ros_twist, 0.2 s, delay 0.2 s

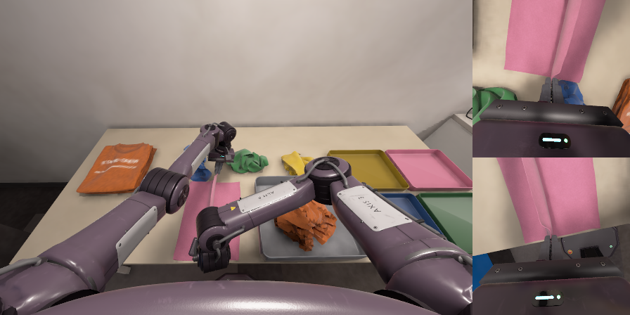R 261 92 115, 24 23 -94, -20 -94 -28, 2. L 589 80 113, -24 23 -94, -14 95 27, 2. Base. Head 0 50. Camera 132 -14 762, 64 1 -77, 0 -100 -1

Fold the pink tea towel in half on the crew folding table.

right_twist: {linear: {x: -0.006, y: -0.013, z: -0.006}, angular: {x: 0.26, y: 0.23, z: -0.53}}
right_gripper: {position: 0.000}
left_twist: {linear: {x: -0.002, y: -0.016, z: -0.005}, angular: {x: 0.23, y: -0.21, z: 0.54}}
left_gripper: {position: 0.000}
cmd_vel: {linear: {x: 0.000, y: 0.000}, angular: {z: 0.00}}
head: {pan: 0.00, tilt: 0.00}
